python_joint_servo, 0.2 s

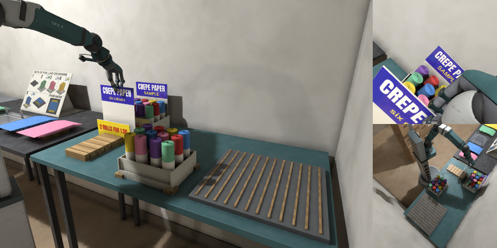R joints 73 26 83 33 -2, 265 -614 234, -1 -3 -100, 32 -95 3, 0, tips 15 41 124, 22 54 125, 4 54 126. Torso joints 558. Base. Camera -761 -84 432, 68 -66 -32, -69 -72 0
arm.servo_j([1.271, 0.446, 1.452, 0.571, -0.028])
arm.gripper.move(0.000)
arm.move_thumb(0.015, 0.041, 0.124)
arm.move_index(0.022, 0.054, 0.125)
arm.move_middle(0.004, 0.054, 0.126)
torso.move(0.558)
base.move(0.000, 0.000, 0.000)

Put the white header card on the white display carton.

arm.servo_j([1.270, 0.443, 1.440, 0.586, -0.028])
arm.move_thumb(0.017, 0.062, 0.116)
arm.move_index(0.020, 0.041, 0.120)
arm.move_middle(0.005, 0.046, 0.122)
